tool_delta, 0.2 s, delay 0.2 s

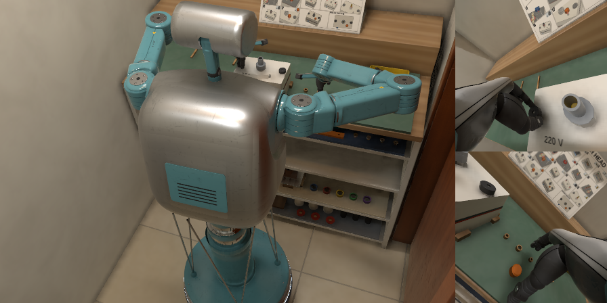R 242 1102 1248, 0 100 0, 32 0 95, 96, tips 15 -12 123, 21 102 125, 4 106 125. L -58 1053 1396, 0 100 0, 27 0 -96, 11, tips 16 -29 124, 15 -66 125, 7 -44 64. Base. Camera 1984, -8 74 66, 99 10 0

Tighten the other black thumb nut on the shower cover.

R500500500t500500500i500503499m500500500 L501500501500500591489t500493498i501508498m500499499 B500500500
